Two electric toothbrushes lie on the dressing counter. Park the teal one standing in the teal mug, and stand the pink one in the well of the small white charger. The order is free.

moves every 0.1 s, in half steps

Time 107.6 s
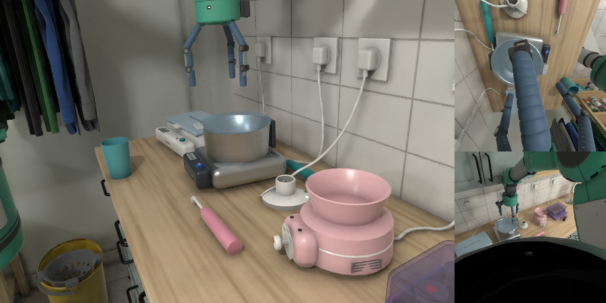C520 R492531459500600500468500405128e387391428

hold
R500504500
R500518500e500518500
R500534500e500536500
R498544499e500544500
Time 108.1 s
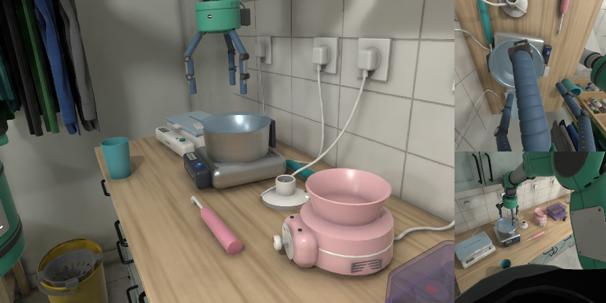C520 R492537459500600500468500405128e388395428

R500540500e500540500
R500532500e498536499
R500516500e496522498
hold
hold
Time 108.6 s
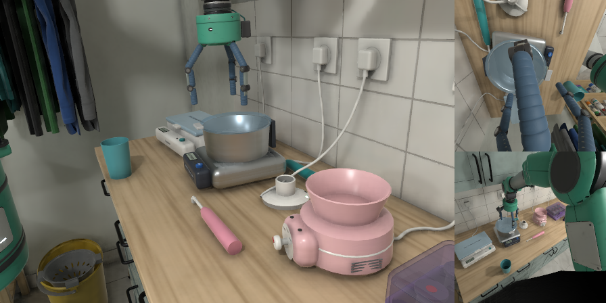C520 R492542459500600500468500405128e387402428

hold
R500502500
R501500498500500500460
R515500492500496496460
R532500480501492489460
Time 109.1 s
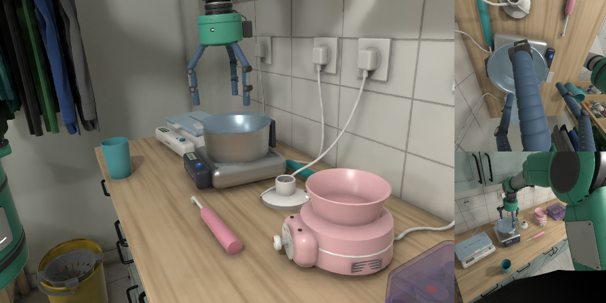C520 R494543458502600500470501405128e388402428

R554500469503486481500
R572498460504482475500
R583502459502480470460
R592508463503476468460
R591528474503476472466
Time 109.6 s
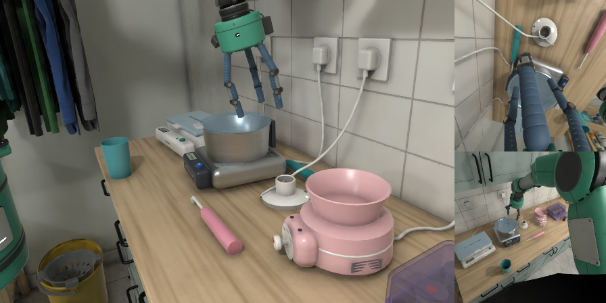C520 R516544448525597506490509401088e390404424

R583550486501478480500
R570572499499482488500
R559582507500484496500
R550588516499488502500
R546590521499492506500
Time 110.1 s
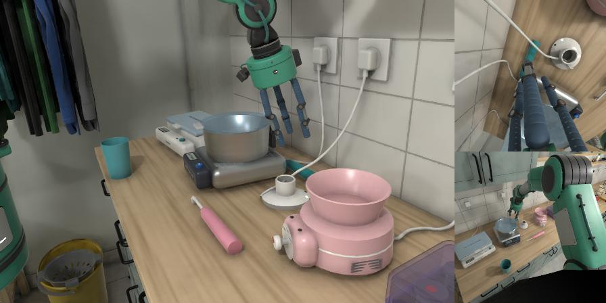C520 R533565449526596510505509401054e409417425

R539586524498496513500
R535576524496500518500
R526550524495508520500
R517520520495514520500
R508502511495514515500
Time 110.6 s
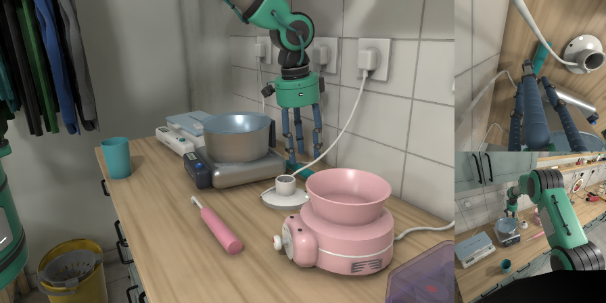C520 R540578455510599505498505400054e428433431

R504506506497510510500
R498508504499506506500
hold
R500498500
hold
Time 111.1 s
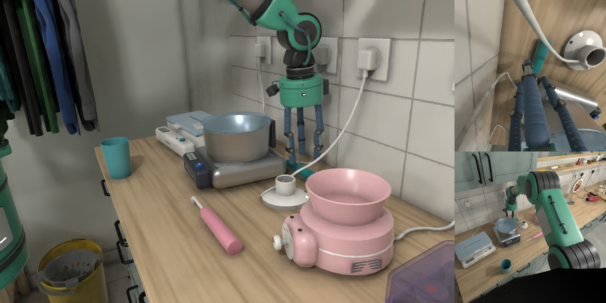C520 R540579456506600503494504400054e431436432

hold
hold
R500512500
R502524501499500497500
R502530501
R500528500
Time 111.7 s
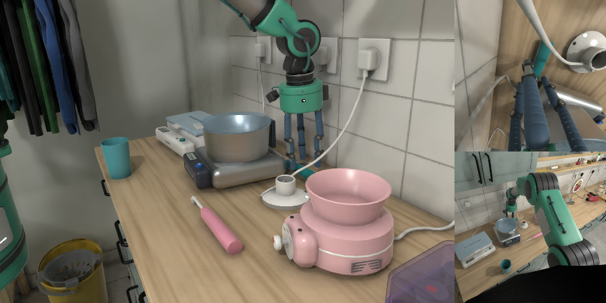C520 R541583456507600503494503400054e432438432

R500528500
R500524500
R504516502
R508510506
R515504510
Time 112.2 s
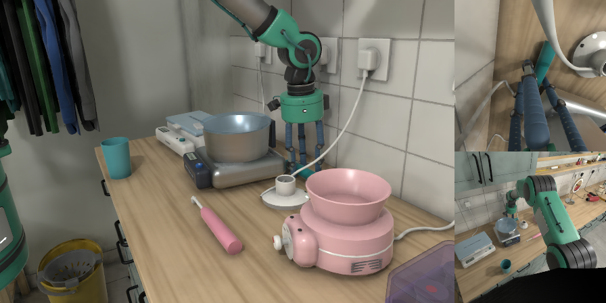C520 R542589456506600503494503400054e434441433

R518496513
R506500519500498500500
R492500525500494500500
R482498531498486499500
R479498537498478499500
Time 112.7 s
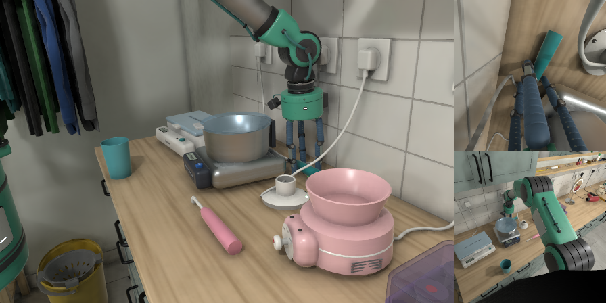C520 R542589462507600503499503400054e435442436

R480498535498476499500
R485500526498478499500
R490502515498486499500
R494500508498494499500
hold
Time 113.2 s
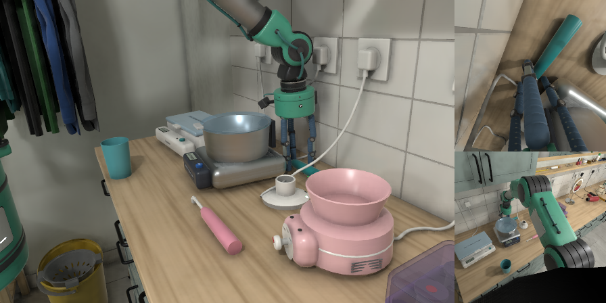C520 R538588468506600504514503401054e433441439

hold
R499500502496498498465
hold
hold
hold
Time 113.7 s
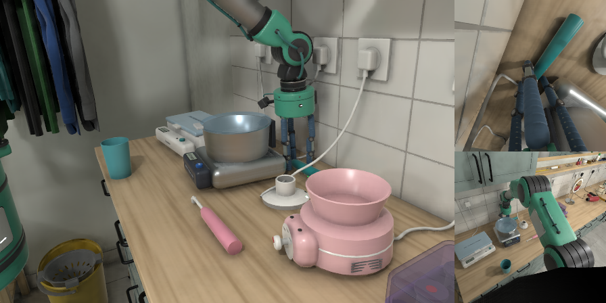C520 R538589468506600504515503401040e433441439

hold
hold
hold
hold
R501486498503498495500
R505474498507498490500
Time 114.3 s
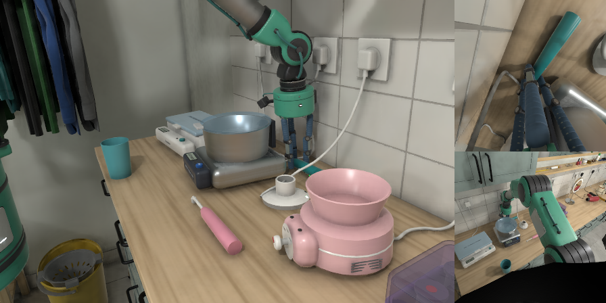C520 R538587468507600506516504401032e432440438

R510468498516496486500
R513470497529496483500
R511464496537496480500
R509448500541494480500
R502426505545494487500
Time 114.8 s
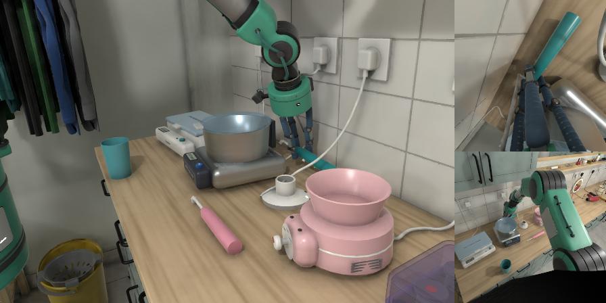C520 R540578469520593532523528407032e426433429

R495406506547494492500
R483388512546494494500
R473378513543496495500
R463394515534494504500
R458394517531492509500
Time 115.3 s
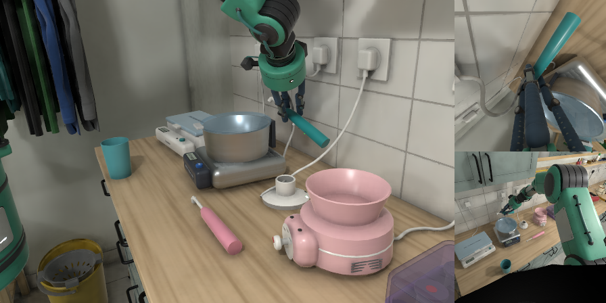C520 R533552473518576562527557422031e415424419

R449392513530492513500
R439400514529490514500
R428414513528490516500
R419430511524488519500
R407442512521488520500
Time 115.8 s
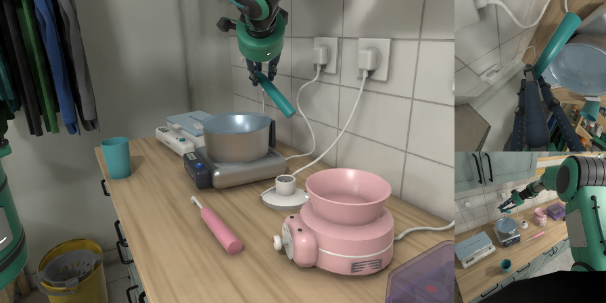C520 R514529476503561579523577440031e405416414

R402450509521488520500
R397460504521488521500
R395470504519486521500
R392478502516486521500
R390484501514486521500
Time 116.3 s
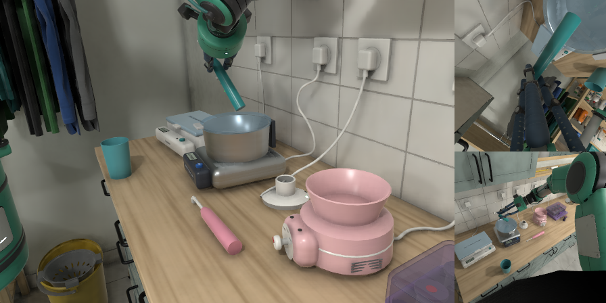C520 R486521478486546587513588455031e395410412

R391490499514486521500
R389496498515486523500
R390500496513486522500
R391504495513486522500
R390508492513486522500
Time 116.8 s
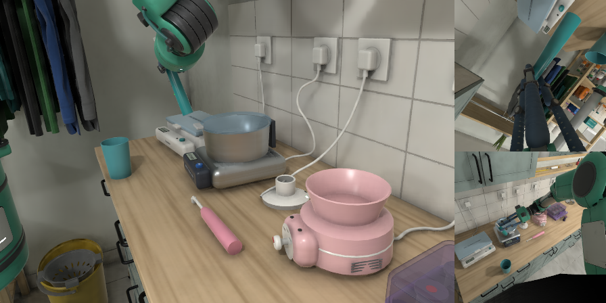C520 R456521477469531590499594467031e389408411

R393514491513486522500
R393516491513484522500
R394520492513484522500
R400522490513486522500
R409524490512488521500
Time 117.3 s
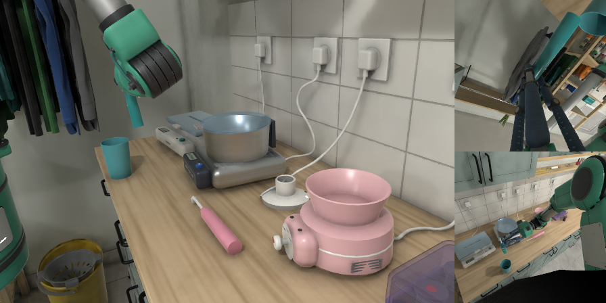C520 R428526474454513588484596478031e390411411

R425524489509488518500
R439524492508490515500
R456522494505492512500
R473520496
R487512498501498503500
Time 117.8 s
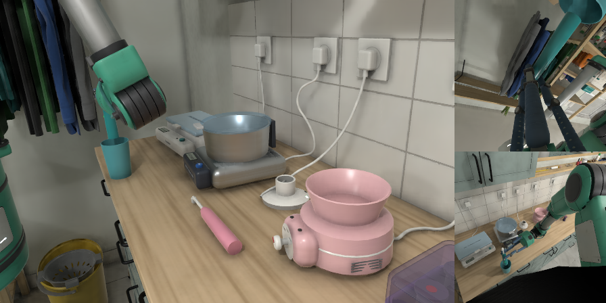C520 R416532473448503585475595481032e395416410

hold
hold
hold
R504516500502500501500
R509536500504500502500
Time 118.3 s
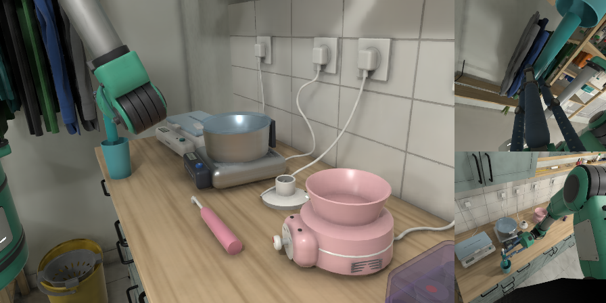C520 R416535473448502585474595482032e397418410

R506552501
R500560500
R497560501
R502556501
R500548500
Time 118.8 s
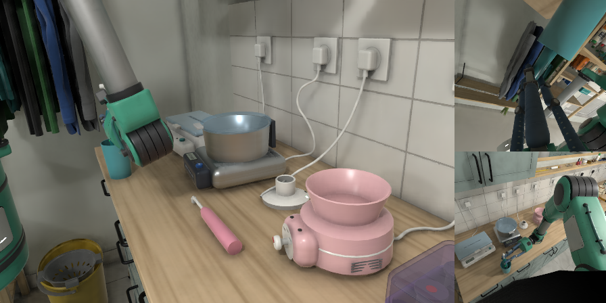C520 R417551473448501585474595483032e410430410

R500542500
R500534500
R500528500
R498518499
R498512499
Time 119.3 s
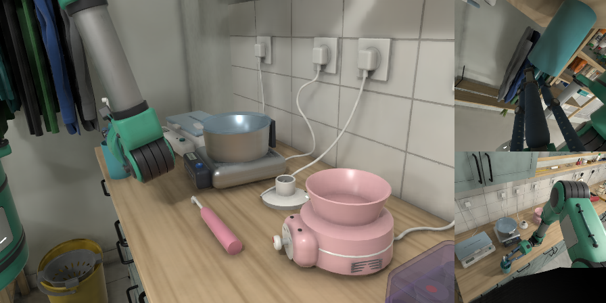C520 R417559473448501585474595483032e415436410

R500506500
hold
hold
hold
R500500500500500500500
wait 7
R500500500500500500517
hold
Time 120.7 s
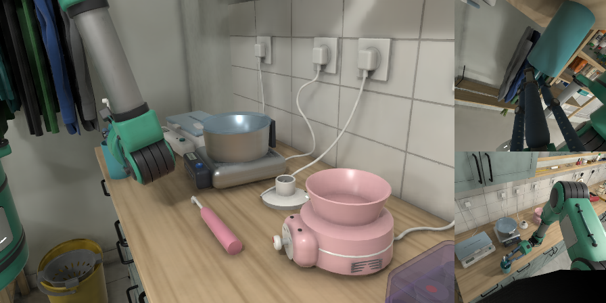C520 R417559473448500585473595483032e416437410

hold
hold
hold
hold
hold
hold
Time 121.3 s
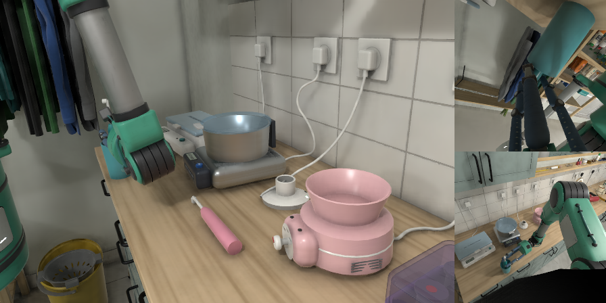C520 R417559473448500585473595483049e416437410

R512496481499500497500
R526496462497500496500
R542498443489502495500
R554502433478502491500
R565506428465502485500
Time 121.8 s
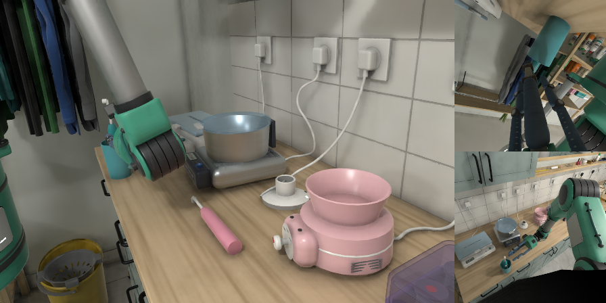C520 R427559459450513585479594473049e414433403

R572512428454504479512
R573516429449506477500
R568516431449506477500
R571518435449506477500
R569516434449506477500
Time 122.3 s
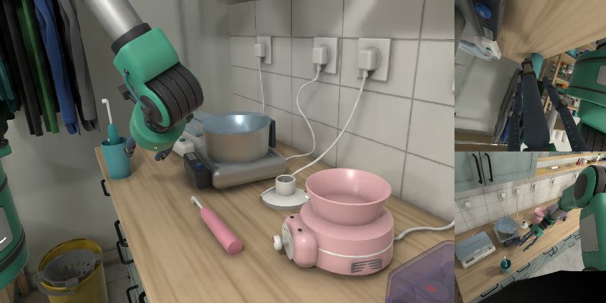C520 R446564440462558571493575435061e401419400

R572516433447506476500
R569516434447504476500
R569514434447504476500
R570516432447506476500
R570516432448506474500
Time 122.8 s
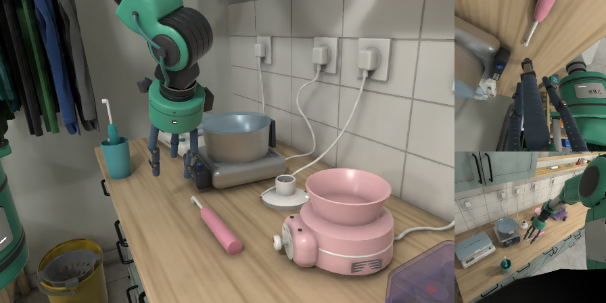C520 R465568422480591538502539408061e391411404

R569518434448506474500
R567520437450506475500
R561520441453506477500
R553520448460506478500
R542522461467504481500
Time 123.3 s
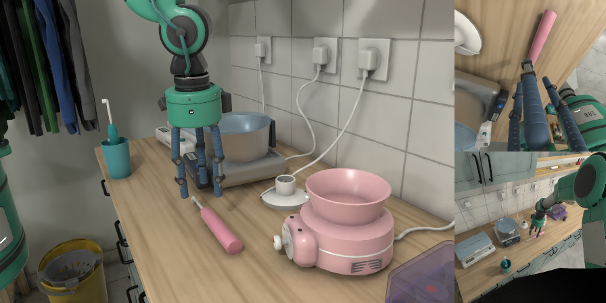C520 R481574406501600500500500400061e390410409

R529524474475502487500
R516524486484500492500
R507514495
R503506499
hold
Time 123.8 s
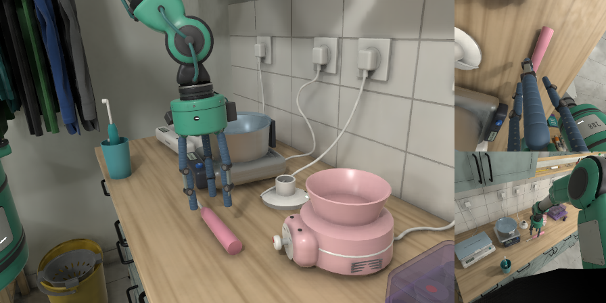C520 R485578403505599490500490400061e392412411

hold
R497512501500502500500
R497524501
R497532501
R500532500
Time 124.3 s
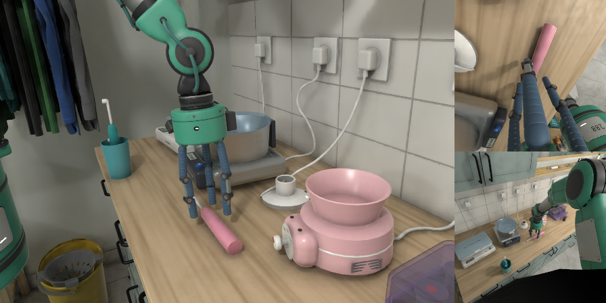C520 R484583403505599490499490400061e395414411

R500528500
R500522500
R500514500
R500510500
hold
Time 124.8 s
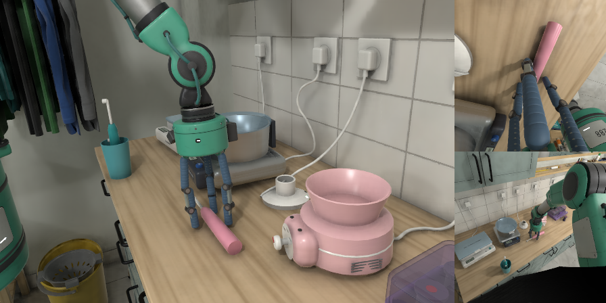C520 R484588403505599490499490400061e398417411

hold
R500498500502500501463
hold
R500500500
hold
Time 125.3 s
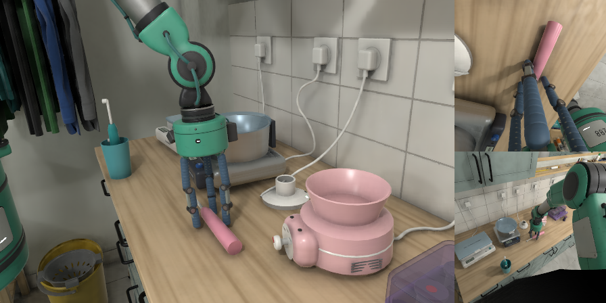C520 R484588403505599491499491400042e398417411

hold
hold
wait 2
R506486501500504496500
R514472503501508489500
R521464506504516482500
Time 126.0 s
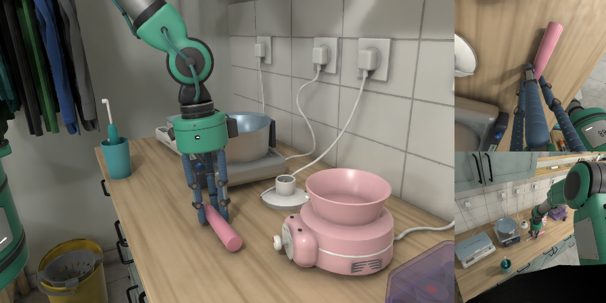C520 R486585404508599491495492400036e396415411

R524464510509524478500
R526462511511530474500
R526462511513534470500
R527464509516538468500
R527466504518538469500
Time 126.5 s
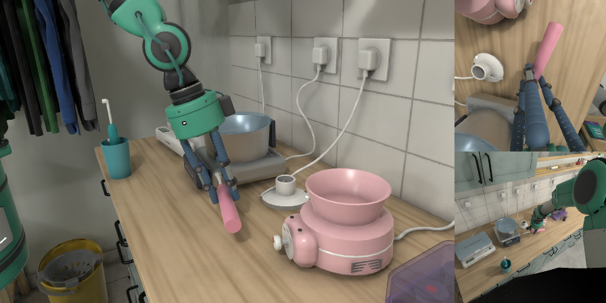C520 R493576406531595496466507406036e385410411

R528468503518536469500
R530468504519536467500
R527466504520534465500
R530464504521532466500
R530466508524528465500
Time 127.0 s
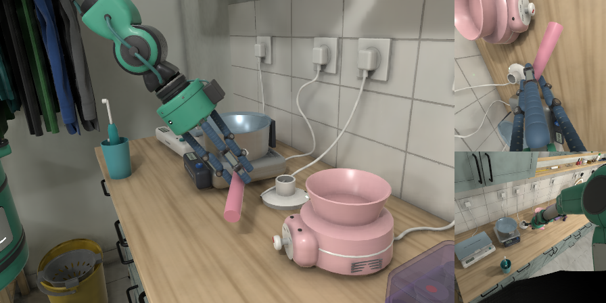C520 R501567408557582499444537426036e375409411

R532466512527526464500
R531464513531522464500
R533462514534518463500
R532462516538510465500
R532462516540506469500
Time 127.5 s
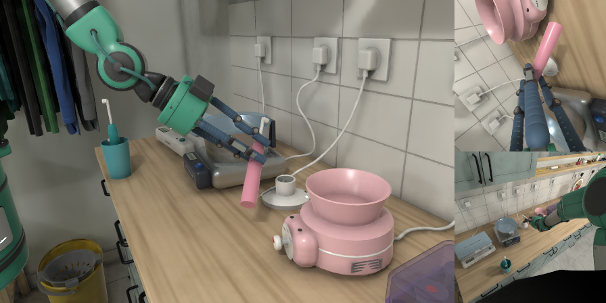C520 R510557411581559507450573454036e375410410

R532460516543500472500
R532464516546494476500
R530468517548490479500
R529474519548486484500
R528478521547480490500
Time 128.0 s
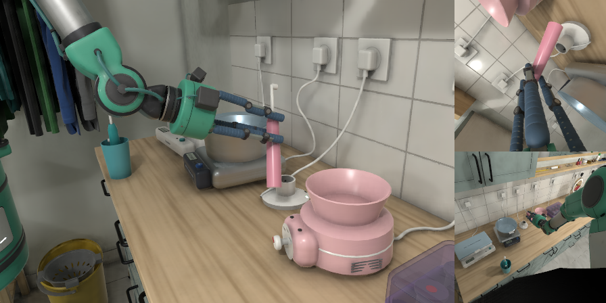C520 R518548416589534531468594489036e386414403

R527484518547478495500
R522492518544476497500
R518498518539476502500
R515504514532478503500
R511510510525482504500
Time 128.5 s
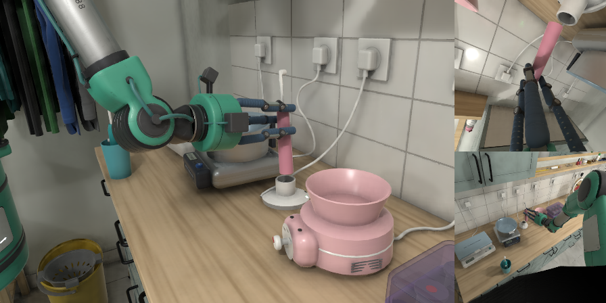C520 R524545421580516558467592519036e402423394

R506518505518486504500
R503518504512490504500
R501512503505496503500
hold
hold
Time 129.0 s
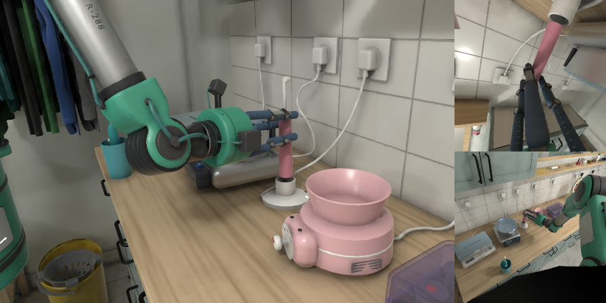C520 R525549422575512565463589526036e408428391

hold
hold
R501502498502500501500
R503508499504500502500
R503510499
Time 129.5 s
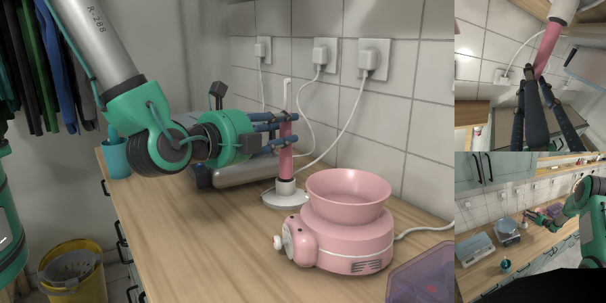C520 R525550422575512565462588527036e409429390

R500510500
R500510500
R501510498
R501510498
R499510497
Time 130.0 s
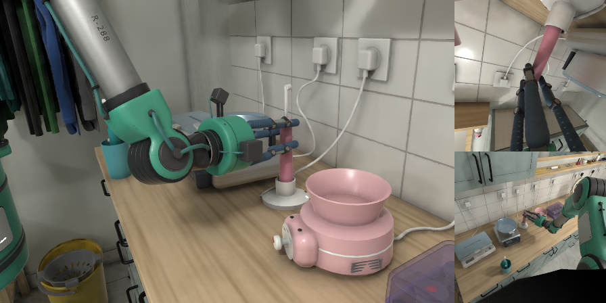C520 R525553422575512565462588527036e411431390

R501510498
R500510500
R500510500
R500510500
R500510500
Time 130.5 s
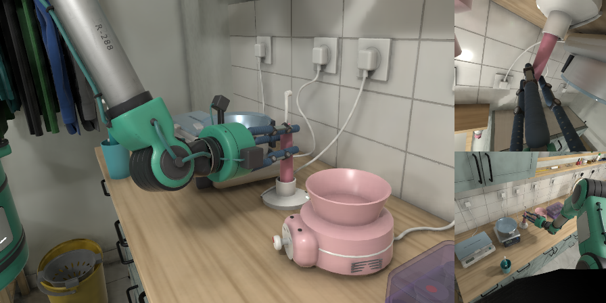C520 R525556422575512565462588527036e413433389

R497510501
R497510501
R499510502
R500510500
R500508500
